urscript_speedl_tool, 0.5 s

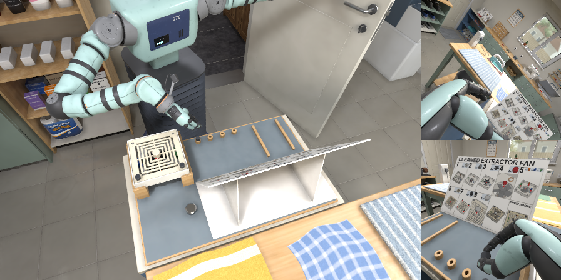R -48 650 554, 58 77 26, 42 0 -91, 4, tips 13 26 104, 14 49 105, 6 37 55. L 378 352 897, -60 10 -80, -76 -40 52, 81, tips 13 10 103, 18 -89 104, 3 -89 105. Base. Camera 1630, 0 80 60, 100 1 0

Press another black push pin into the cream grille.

speedl(in_tool([-0.104, -0.021, -0.134, 0.28, 0.01, -0.34]), a=5) # right
rq_move(255) # right
set_thumb([0.000, 0.000, 0.000]) # right
set_index([0.000, 0.000, 0.000]) # right
set_middle([0.000, 0.002, -0.003]) # right
speedl(in_tool([0.000, 0.002, 0.001, 0.00, 0.00, 0.00]), a=5) # left
rq_move(0) # left
set_thumb([0.000, 0.000, 0.000]) # left
set_index([0.000, 0.000, 0.000]) # left
set_middle([0.000, 0.000, 0.000]) # left
set_base([0.000, 0.000, 0.000])
